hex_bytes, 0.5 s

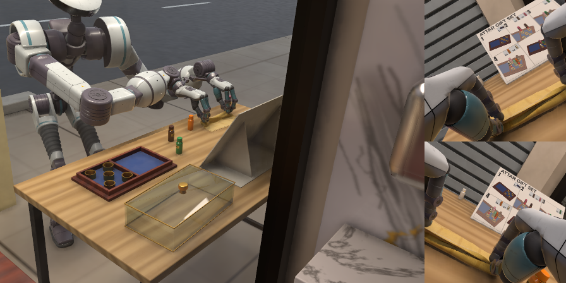R 22 767 1838, 39 89 -25, 66 -45 -60, 0, tips 19 52 151, 26 67 154, 6 65 153. L 130 765 1958, 28 89 -37, -66 46 60, 0, tips 21 -48 153, 31 -65 155, 6 -60 152. Camera 803, 3 43 90, 100 -7 0

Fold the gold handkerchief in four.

7FD7BF827800800800FFF8008008008008008008008008007F883F83D800800800FEE800800800800800800800800800
